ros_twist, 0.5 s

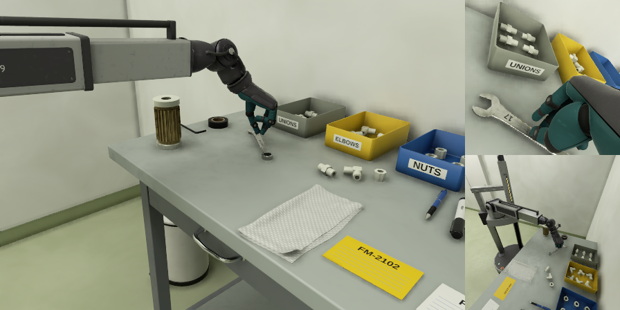R 653 504 42, -2 6 -100, 98 20 0, 0, tips 15 40 123, 24 59 122, 6 52 123, -9 32 78, -19 32 70. Camera 648 -445 386, -7 91 -41, 100 8 0

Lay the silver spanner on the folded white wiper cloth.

twist: {linear: {x: 0.000, y: 0.000, z: 0.000}, angular: {x: 0.00, y: 0.00, z: 0.00}}
gripper: {position: 0.063}
thumb: {thumb_x: 0.003, thumb_y: -0.082, thumb_z: -0.006}
index: {index_x: -0.016, index_y: 0.067, index_z: -0.011}
middle: {middle_x: 0.000, middle_y: -0.027, middle_z: -0.066}
ring: {ring_x: 0.000, ring_y: 0.000, ring_z: 0.000}
little: {little_x: 0.000, little_y: 0.000, little_z: 0.000}
